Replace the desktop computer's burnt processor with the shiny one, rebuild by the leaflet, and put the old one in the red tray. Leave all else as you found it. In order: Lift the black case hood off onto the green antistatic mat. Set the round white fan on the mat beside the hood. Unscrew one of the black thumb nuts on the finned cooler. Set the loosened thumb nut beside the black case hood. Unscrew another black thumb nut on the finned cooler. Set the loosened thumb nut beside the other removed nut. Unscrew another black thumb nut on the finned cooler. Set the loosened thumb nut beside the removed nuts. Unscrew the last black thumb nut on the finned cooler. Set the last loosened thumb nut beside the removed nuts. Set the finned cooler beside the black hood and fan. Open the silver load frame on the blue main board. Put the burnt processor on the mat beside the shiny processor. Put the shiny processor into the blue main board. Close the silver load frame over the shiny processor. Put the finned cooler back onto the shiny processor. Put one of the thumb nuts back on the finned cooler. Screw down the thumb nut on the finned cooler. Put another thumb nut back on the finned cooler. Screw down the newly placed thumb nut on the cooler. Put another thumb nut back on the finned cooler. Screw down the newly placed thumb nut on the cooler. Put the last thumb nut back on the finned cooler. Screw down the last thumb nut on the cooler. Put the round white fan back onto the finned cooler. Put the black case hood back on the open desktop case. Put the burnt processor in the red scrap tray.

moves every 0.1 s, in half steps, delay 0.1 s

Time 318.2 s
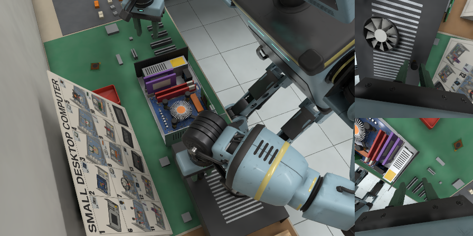C559 R471675430501600500403501526043e475627507 L509688319500600500407500463028e576630281

hold
L500500500500500500486
hold
hold
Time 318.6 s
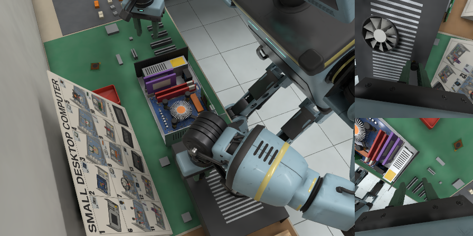C559 R471675430501600500403501526043e475627507 L509688319500600500407500463017e576630281

hold
L500498500500498500496
L499484510500490500500
L498470526500476500500e486476512
L498474541500448500500e480472517
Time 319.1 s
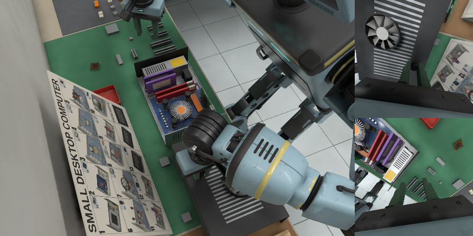C559 R471675430501600500403501526043e475627507 L509684321500600500411500455017e575627282

L498488550500418500500e475476518
L497496560500406500500e470478521
L501500568501404499500e466476526
L502500575501406499500e463476529
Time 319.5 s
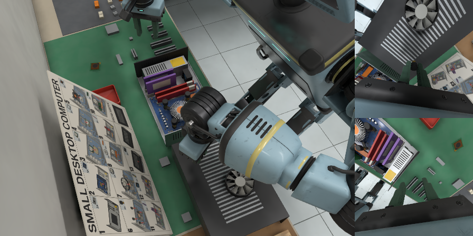C559 R471675430501600500403501526043e475627507 L509683334500600500456500410017e569622286

L501498576500406500500e462474533
L501498576500406500500e462472536
L501498576500404500500e462472539
L503498578501402501500e461470546
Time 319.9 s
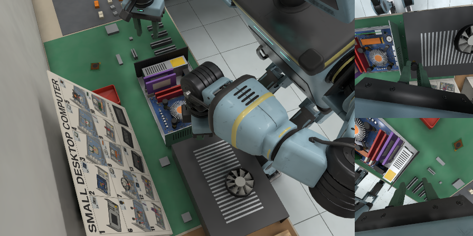C559 R471675430501600500403501526043e475627507 L509682350500600500524500403017e561616294

L501500579501402501500e463466550
L499504572500402500500e466464553
L499508564500402500500
L498526552501402501500
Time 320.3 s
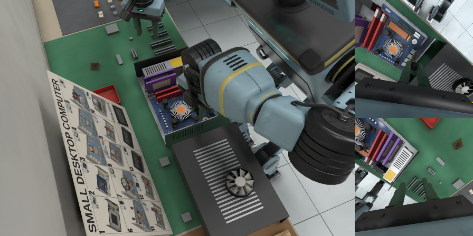C559 R471675430501600500403501526043e475627507 L509683364500600499577499436017e555610303

L495552541501404501500e468496541
L496562526501424501500e472502534
L499550510500452500500
L503532503500474500500
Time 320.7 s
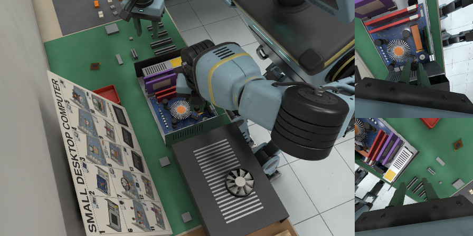C559 R471675430501600500403501526043e475627507 L509694372500600500600500495017e547609312

hold
hold
hold
L500500500
L501506499
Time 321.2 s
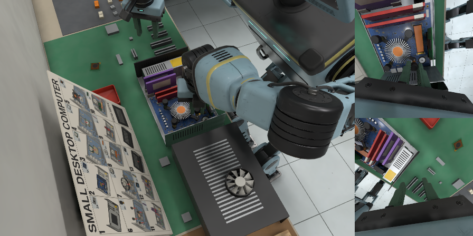C559 R471675430501600500403501526043e475627507 L509696372500600500600500499017e547609313

L501510499
L503512500
L501510501
L500508500
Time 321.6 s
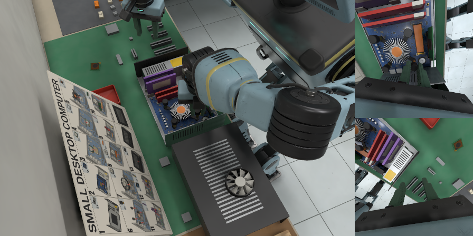C559 R471675430501600500403501526043e475627507 L509698372500600500600500499017e546611313

L500508500
hold
hold
L500500500
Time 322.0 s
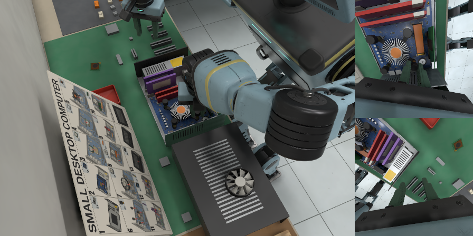C559 R471675430501600500403501526043e475627507 L509700372500600500600500499017e546611313

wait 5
L500500500500516500500
L500500500500538500500
L500500500500572500500
L500500500500602500500e499520486
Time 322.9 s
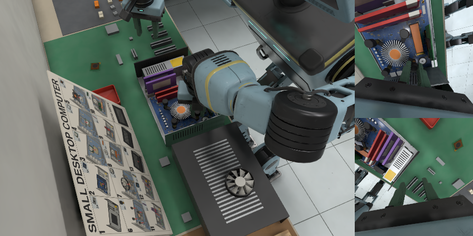C559 R471675430501600500403501526043e475627507 L509700372500600500598500479017e546614311

L500500500500616500500
L501500501500620500500
L501500501501622499500e498524487
L503500500501622499500
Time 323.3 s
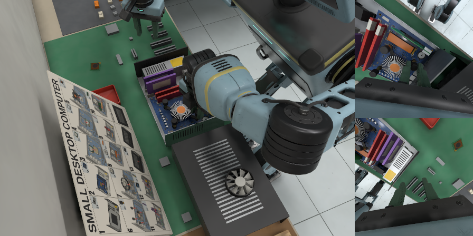C559 R471675430501600500403501526043e475627507 L509700372500600500548500412017e545619308

L501500501500620500500e498518493
L501500501500620500500
L501500501500620500500
L501500499500620500500e500520492
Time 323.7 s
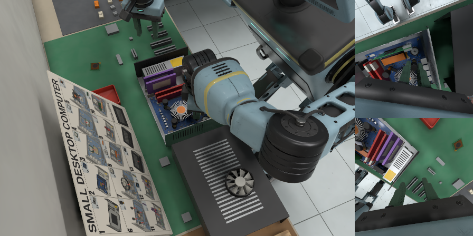C559 R471675430501600500403501526043e475627507 L509700372500600500462500408017e545624307

L501500499500620500500
L501500499500622500500e500514494
L501500499500622500500
L501500499500620500500e497514500
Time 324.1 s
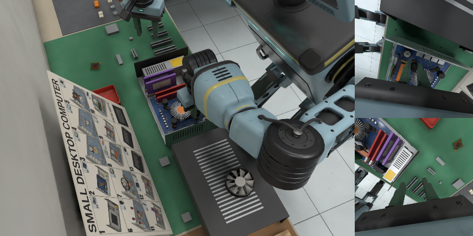C559 R471675430501600500403501526043e475627507 L509700372500600500404500472017e544627305

L501500499500620500500
L501500499500620500500e500510497
L501500499500620500500
L501500499500622500500e500510497
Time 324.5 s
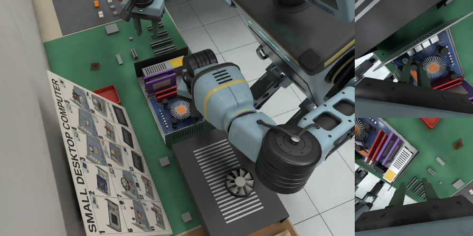C559 R471675430501600500403501526043e475627507 L509700372500600500418500557017e544630305

L501500499500622500500
L501500499500620500500e501508496
L501500499500620500500
L500500500500620500500
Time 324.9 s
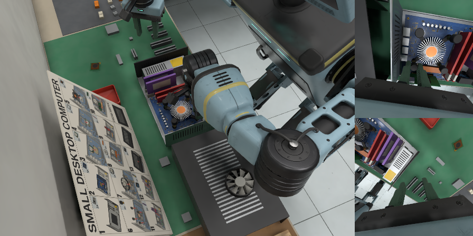C559 R471675430501600500403501526043e475627507 L509700372500600500493500600017e544633304

L500500500500622500500e500510497
L500500500500614500500
L500500500500570500500
L500500500500526500500
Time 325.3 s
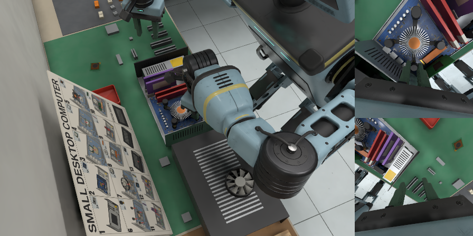C559 R471675430501600500403501526043e475627507 L509700372500600500564500577017e544635304

hold
hold
L500500500500484500515
L500500500500462500506e501492499
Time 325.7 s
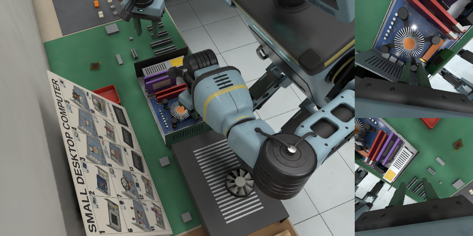C559 R471675430501600500403501526043e475627507 L509700372500600500572500570017e544635304

L500500500500426500500
L500500500500396500500e500488503
L500500500500384500500
L500500500500380500500e500490503
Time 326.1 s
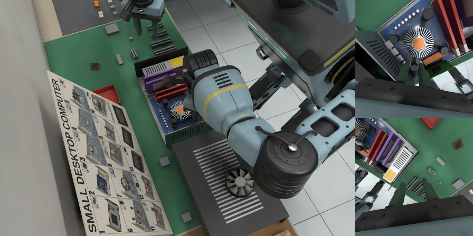C559 R471675430501600500403501526043e475627507 L509700372500600500519500598023e544633304

L500500500500380500500
L499500499500380500500e501486501
L500500500500380500500
L501500501500380500500e500482506
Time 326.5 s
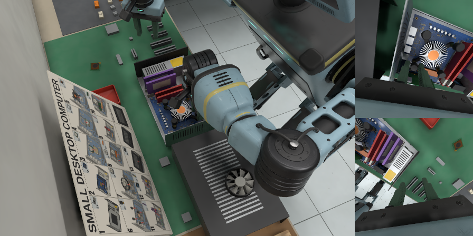C559 R471675430501600500403501526043e475627507 L509700372500600500445500583023e544631304

L501502501500378500500
L500498500500378500500
L500498500500380500500e500484506
L500500500500380500500
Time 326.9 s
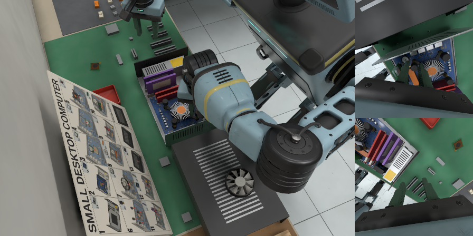C559 R471675430501600500403501526043e475627507 L509700372500600500400500498023e544627305

L500500500500380500500e502484504
L500500500500380500500
L500500500500380500500e500480508
L500500500500380500500
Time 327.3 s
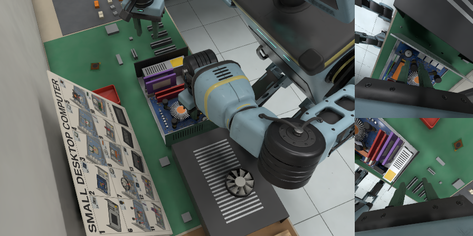C559 R471675430501600500403501526043e475627507 L509700372500600500439500421023e545624307

L500500500501380499500e502480507
L500500500501380499500
L499498499500380500500e502478510
L500500500500380500500
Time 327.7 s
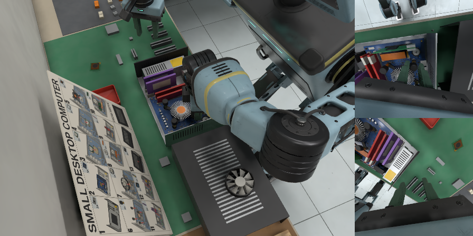C559 R471675430501600500403501526043e475627507 L509700372500600500524500403023e545620308

L500500500500380500500e503474511
L500500500500380500500
L500500500500380500500
L500500500500388500500e502474515
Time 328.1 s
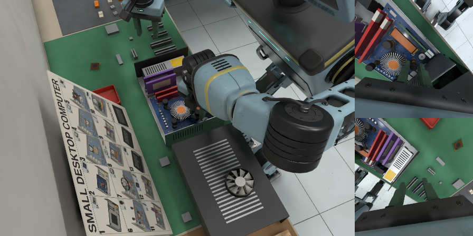C559 R471675430501600500403501526043e475627507 L509700372500600500590500457023e545615311

L500500500500430500500
L499498499500474500500
L500500500500496500500
hold
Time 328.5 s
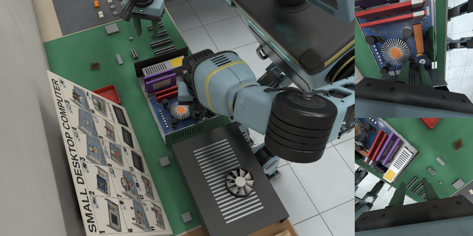C559 R471675430501600500403501526043e475627507 L509700372500600500600500499023e546612312

hold
L500500500500516500491
L500500500500538500500
L500500500500572500500
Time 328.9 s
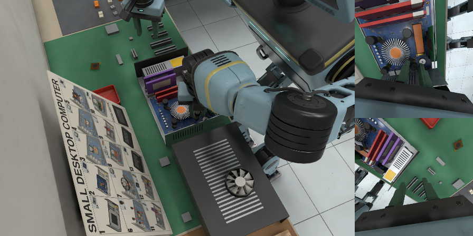C559 R471675430501600500403501526043e475627507 L509700372500600500600500491017e546613311

L500500500500602500500e498522487
L501500501500618500496
L503500500500620500500e499520489
L503500500500620500500
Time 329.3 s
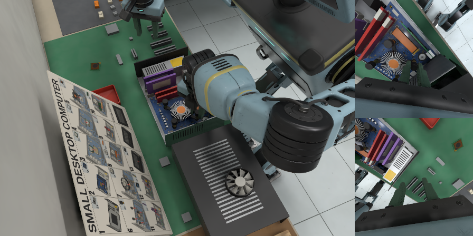C559 R471675430501600500403501526043e475627507 L509700372500600500566500425017e545618309

L503500500500620500500
L501500499500622500500e499522489
L501500499500622500500
L504500498499620499500e500518492
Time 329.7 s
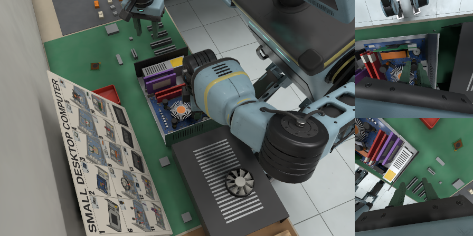C559 R471675430501600500403501526043e475627507 L509700372500600500483500402017e545623307

L503500497499620499500e500512494
L503500497499620499500
L503500497499620499500e498516496
L503500497499622499500
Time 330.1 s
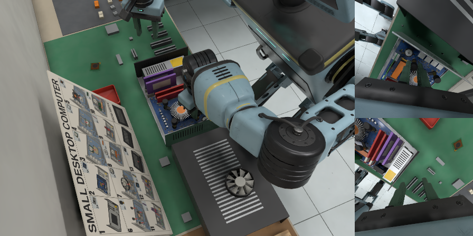C559 R471675430501600500403501526043e475627507 L509700372500600500413500451017e544627306

L503500497499620499500e499510499
L503500497500620500500
L503500497500620500500
L503500497499622501500e500510497
